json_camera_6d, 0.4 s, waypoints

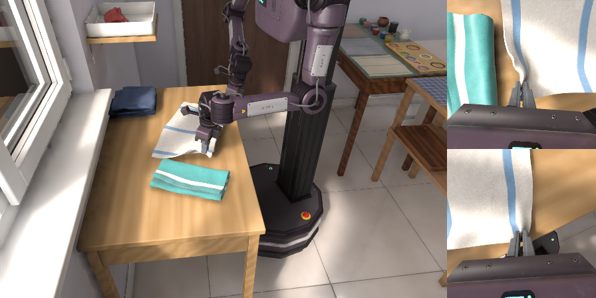R 21 -185 1448, -24 71 66, 27 -61 75, 5. L -67 0 1204, -14 73 67, 35 -60 72, 4. Base. Camera 1577, 0 -77 -64
{"right": {"position": [0.021, -0.185, 1.448], "rotation": [-0.933, -0.357, 0.047, 0.270, -0.609, 0.746], "gripper": 0.005}, "left": {"position": [-0.067, 0.000, 1.204], "rotation": [-0.926, -0.339, 0.168, 0.349, -0.598, 0.721], "gripper": 0.004}, "base": [0.000, 0.000, 0.000]}

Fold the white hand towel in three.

{"right": {"position": [0.024, -0.174, 1.453], "rotation": [-0.940, -0.339, 0.047, 0.259, -0.614, 0.746], "gripper": 0.007}, "left": {"position": [-0.056, 0.017, 1.212], "rotation": [-0.921, -0.339, 0.190, 0.366, -0.591, 0.719], "gripper": 0.000}, "base": [0.000, 0.000, 0.000]}
